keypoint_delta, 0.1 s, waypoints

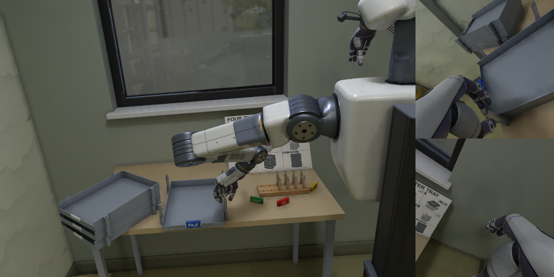R 573 208 1275, 0 100 0, 15 0 99, 96, tips 15 -12 123, 21 106 124, 4 106 125, -13 107 122, -28 104 102. L 18 667 1064, -8 100 -4, 98 9 16, 24, tips 15 -28 124, 24 -66 125, 7 -67 125, -10 -41 60, -21 -40 54. Base. Camera 761, -3 36 93, 100 8 0

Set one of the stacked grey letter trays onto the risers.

R500500500 L501451534482503496473494517t500501500i500500500m500500501r500500503l501502504 B500500500
